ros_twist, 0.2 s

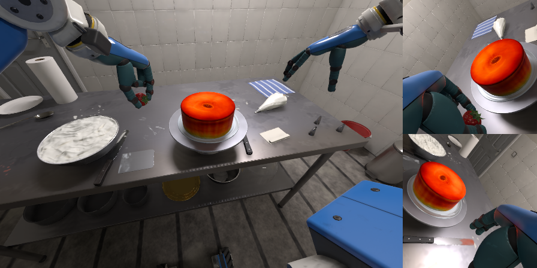R 478 -405 1123, 0 0 -100, 76 64 0, 96, tips 15 -12 123, 21 106 124, 4 106 125. L 479 56 1119, 0 0 -100, -82 57 0, 12, tips 16 -28 124, 16 -66 125, 7 -45 63. Base. Camera 135 -20 1301, 72 -15 -68, -20 -98 0

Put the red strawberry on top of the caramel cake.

right_twist: {linear: {x: 0.000, y: 0.000, z: 0.000}, angular: {x: 0.00, y: 0.00, z: 0.00}}
right_gripper: {position: 0.096}
right_thumb: {thumb_x: 0.000, thumb_y: 0.000, thumb_z: 0.000}
right_index: {index_x: 0.000, index_y: 0.000, index_z: 0.000}
right_middle: {middle_x: 0.000, middle_y: 0.000, middle_z: 0.000}
left_twist: {linear: {x: 0.000, y: 0.000, z: 0.000}, angular: {x: 0.00, y: 0.00, z: 0.00}}
left_gripper: {position: 0.000}
left_thumb: {thumb_x: 0.000, thumb_y: 0.000, thumb_z: 0.000}
left_index: {index_x: 0.000, index_y: 0.000, index_z: 0.000}
left_middle: {middle_x: 0.000, middle_y: 0.000, middle_z: 0.000}
cmd_vel: {linear: {x: 0.016, y: -0.238}, angular: {z: 0.02}}
